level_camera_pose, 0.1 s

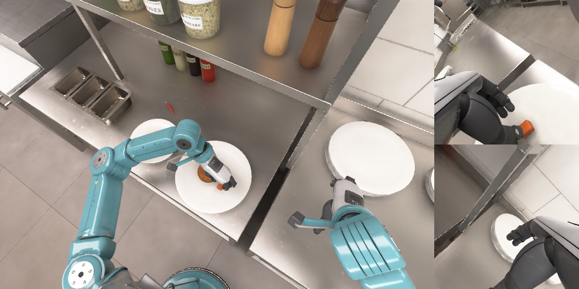R 224 547 117, 0 100 0, 54 0 84, 96, tips 15 -12 123, 21 106 124, 4 106 125. L -29 735 238, 0 100 0, -84 0 54, 25, tips 15 -27 124, 21 -66 126, 4 -67 125. Camera 805, -4 89 46, 100 5 0
R556637279500600500554500584096t500500500i500500500m500500500 L493684309500600500416500554025t500500500i500500500m500500500

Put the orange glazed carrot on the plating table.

L493691310500600500416500554025
